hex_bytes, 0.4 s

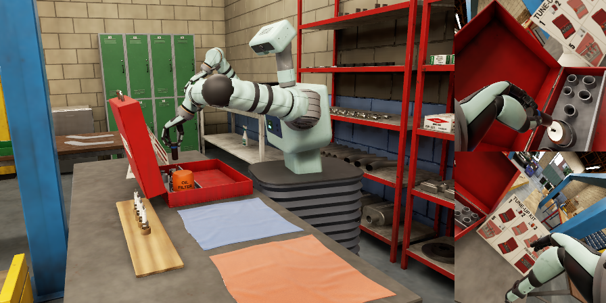R -150 113 1756, 0 100 0, -98 0 -18, 81, tips 13 -10 103, 18 89 104, 3 90 105. L -206 264 1311, 1 100 3, 100 0 -6, 15, tips 12 -24 104, 18 -49 105, 3 -54 105. Base. Camera 448, -1 22 97, 100 3 0

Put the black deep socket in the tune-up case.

8008008008008008000008008008008008008008008008009B670294A7F580577EFF58008008008008008008018187FE800800800
